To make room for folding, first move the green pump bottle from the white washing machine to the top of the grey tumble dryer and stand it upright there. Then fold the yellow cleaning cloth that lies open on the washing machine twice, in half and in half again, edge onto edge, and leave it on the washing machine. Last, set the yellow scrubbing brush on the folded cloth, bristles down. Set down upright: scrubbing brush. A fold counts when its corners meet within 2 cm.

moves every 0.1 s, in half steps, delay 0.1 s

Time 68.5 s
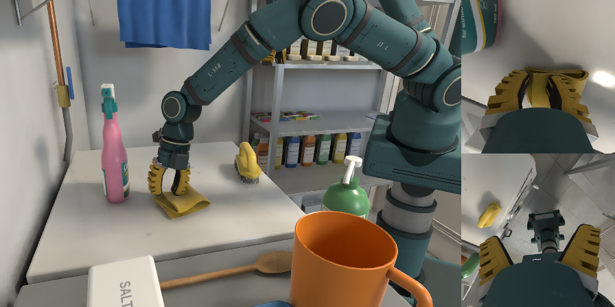C520 R535521518500600500546500589087e613444535 L464586416482598490587521545037e538488405

L485502492503500496500
L489502494
L494502497
hold
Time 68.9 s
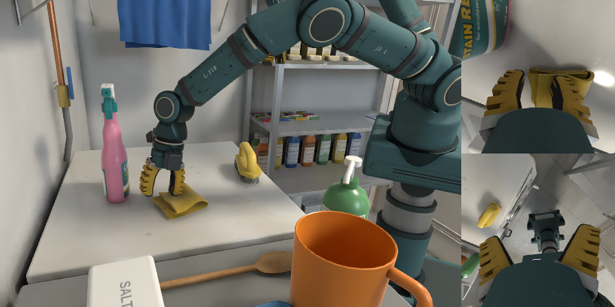C520 R535521518500600500546500589087e613444535 L461586414483598491587519545043e537490404

L498502498498500500505
hold
hold
L500502500500500502496
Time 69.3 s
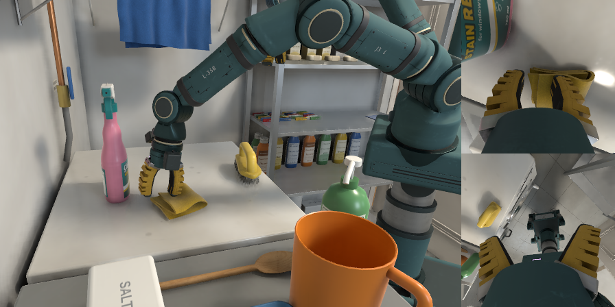C520 R535521518500600500546500589087e613444535 L461586414484598491587519545049e537490405

hold
L500502500500500500500
L500502500500500500506
hold
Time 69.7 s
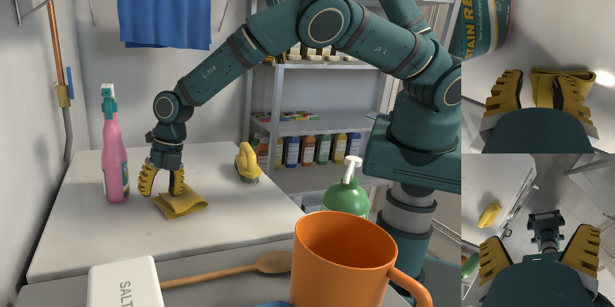C520 R535521518500600500546500589087e613444535 L461586414483598491587519545046e537490405

L500498500
L500486500
L500468502
L505444505
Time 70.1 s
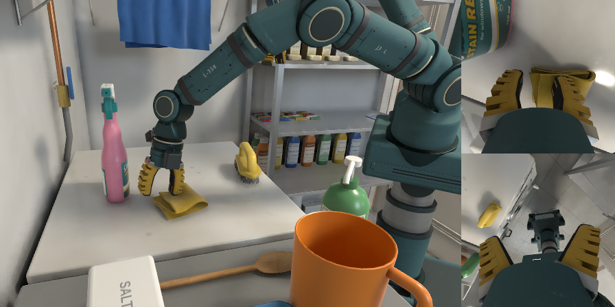C520 R535521518500600500546500589087e613444535 L461584414483598490587520545047e538488405

L511428506
L511430506e524456491
L511444506
L506468503
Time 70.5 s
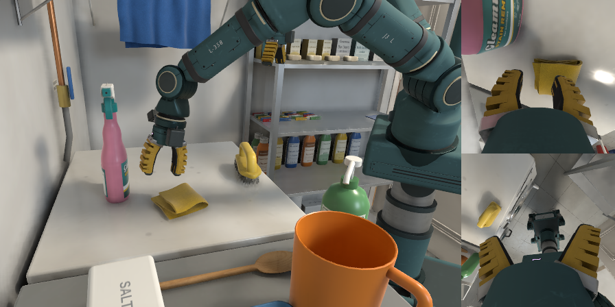C520 R535521518500600500546500589087e613444535 L463570415482598490587520545047e543478403

hold
hold
hold
L518496515500504498500
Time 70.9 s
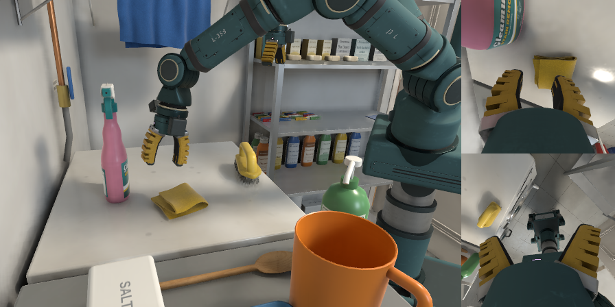C520 R535521518500600500546500589087e613444535 L463567416483598490587520545047e543477403

L539490534501508496514
L562484556503512492500
L577480568503514490504
L584478575501516490500
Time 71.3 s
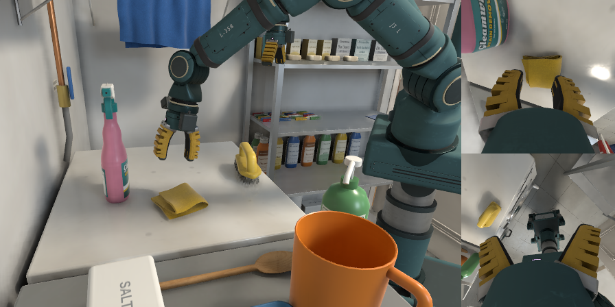C520 R535521518500600500546500589087e613444535 L473565424486599493591516540047e548469405

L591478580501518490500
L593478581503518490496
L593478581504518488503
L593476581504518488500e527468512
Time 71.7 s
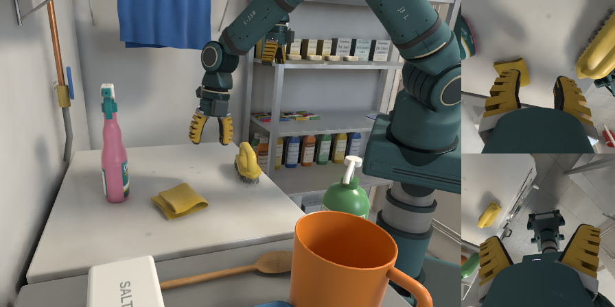C520 R535521518500600500546500589087e613444535 L493560441492600496596509527053e555459409

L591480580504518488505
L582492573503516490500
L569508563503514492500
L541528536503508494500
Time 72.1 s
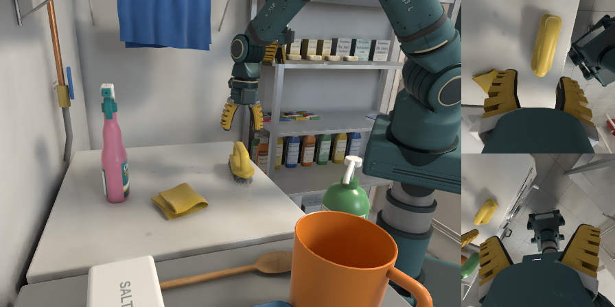C520 R535521518500600500546500589087e613444535 L512557457498600499599502515059e558454412

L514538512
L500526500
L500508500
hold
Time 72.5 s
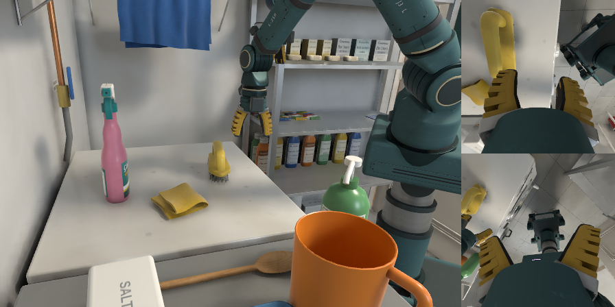C520 R535521518500600500546500589087e613444535 L515563460500600500599500513059e555456414

hold
L474500500
L445500502
L420502504500498498500
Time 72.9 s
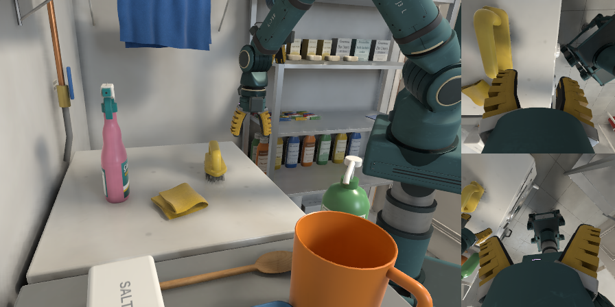C520 R535521518500600500546500589087e613444535 L512563461500600500599500513059e553459414

L408500504500496500500
L419500502
L443500502
L471500502
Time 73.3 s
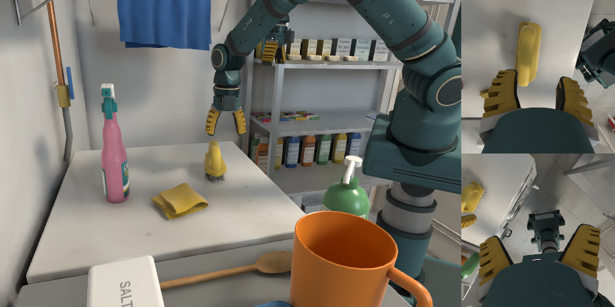C520 R535521518500600500546500589087e613444535 L494563461500600500599500515059e546467416

hold
hold
hold
L498522500500500500496
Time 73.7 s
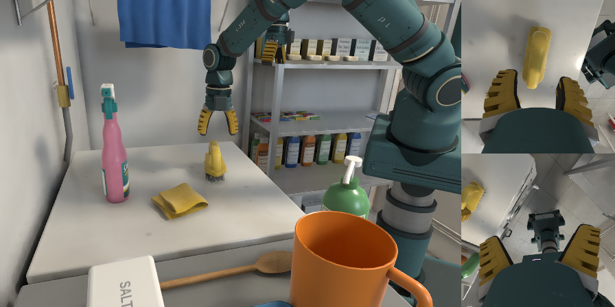C520 R535521518500600500546500589087e613444535 L492563462500600500599500515059e545467416

L496546499500500500504e480528499
L494560499500502500500
L494562497500502500504
L496556497500502500500
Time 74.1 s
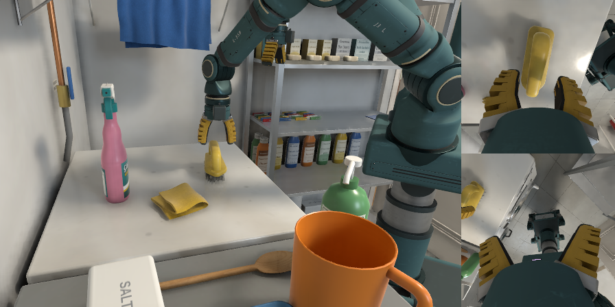C520 R535521518500600500546500589087e613444535 L491573461500600500599500514052e541474417

L498548498500502500500
L498526500
L500508500
hold
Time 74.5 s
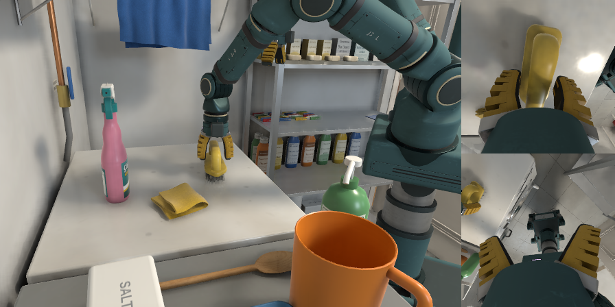C520 R535521518500600500546500589087e613444535 L490581461500600500599500513052e538478418

L500500500500500500490
hold
hold
hold
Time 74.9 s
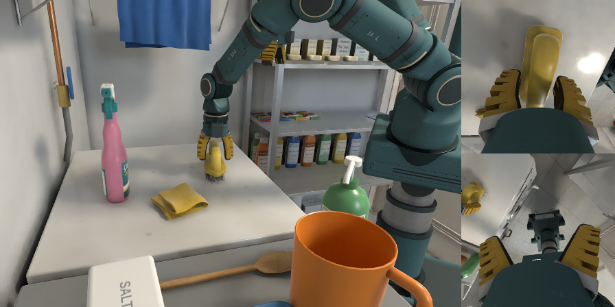C520 R535521518500600500546500589087e613444535 L490581461500600500599500513052e538478418

hold
L500500500500500500460
L500500500500500500460
L500500500500500500471
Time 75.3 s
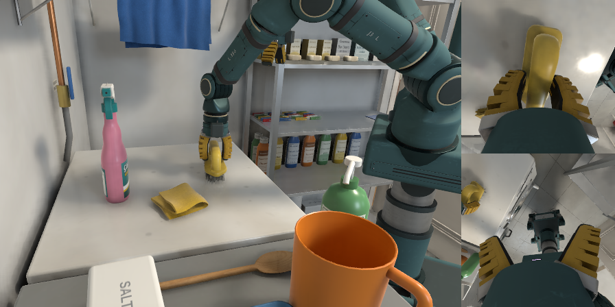C520 R535521518500600500546500589087e613444535 L490581461500600500599500513018e538478418

hold
hold
hold
hold
L500484500
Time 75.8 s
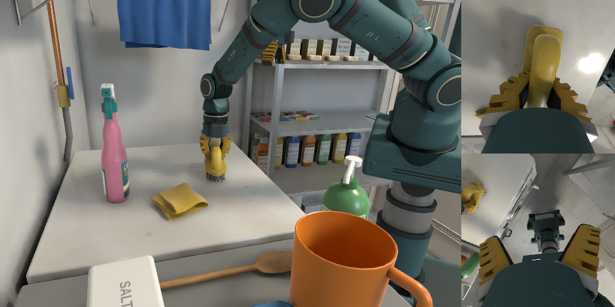C520 R535521518500600500546500589087e613444535 L490581461500600500599500513001e538478418

L500466500
L499452496
L497448491
L496456489
